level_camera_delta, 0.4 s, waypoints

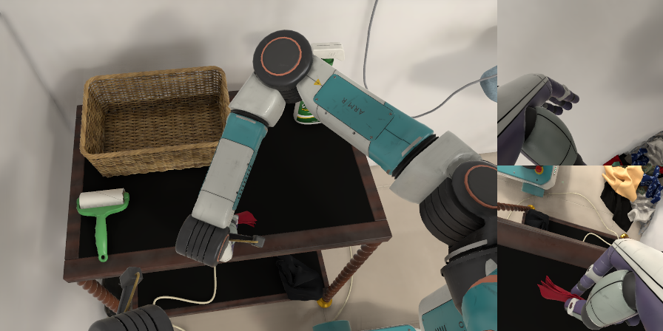R -11 842 340, 24 50 83, -13 87 -48, 0, tips 16 39 123, 18 55 121, 6 35 82, -8 29 71, -16 30 61. L -217 669 54, 0 100 0, 99 0 14, 93, tips 15 10 122, 21 -103 119, 4 -105 123, -13 -106 119, -28 -102 98. Camera 943, 2 87 50, 100 -3 0

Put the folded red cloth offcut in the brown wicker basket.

R490442527498507501501t501515494i501490497m501499495r500499495l500501498 L500500500500500500500
